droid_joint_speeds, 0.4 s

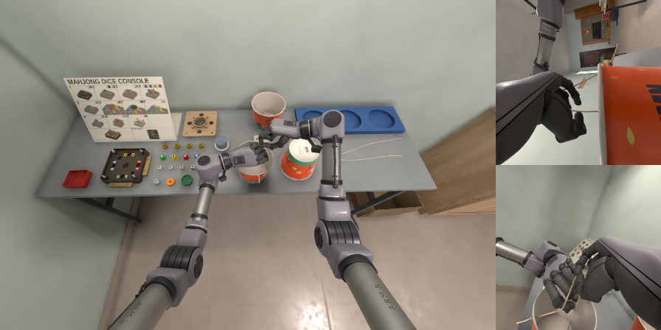R joints 40 1 77 71 -95 -43, 592 -54 1044, -15 58 -80, 34 79 51, 0, tips 13 43 109, 21 49 110, 5 45 62, -12 43 56, -28 40 50. L joints 27 -8 52 -93 67 22, 618 -52 975, 73 -59 -33, 44 78 -44, 4, tips 15 -33 108, 22 -61 110, 5 -43 74, -11 -40 66, -27 -38 59. Torso joints 502. Base. Head 0 62. Camera 224 0 1596, 47 0 -88, 0 -100 0

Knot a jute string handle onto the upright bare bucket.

[0.00, 0.00, 0.01, 0.00, 0.00, 0.00, 1.00, 0.000, 0.000, 0.000, 0.000, 0.000, 0.000, 0.000, 0.000, 0.000, 0.000, 0.000, 0.000, 0.000, 0.000, 0.000, 0.05, -0.02, -0.12, 0.04, -0.02, -0.09, 0.96, 0.000, 0.000, 0.000, 0.000, 0.000, 0.000, 0.000, 0.000, 0.000, 0.000, 0.000, 0.000, 0.000, 0.000, 0.000, 0.000, 0.000, 0.000, 0.000, 0.00, 0.00]
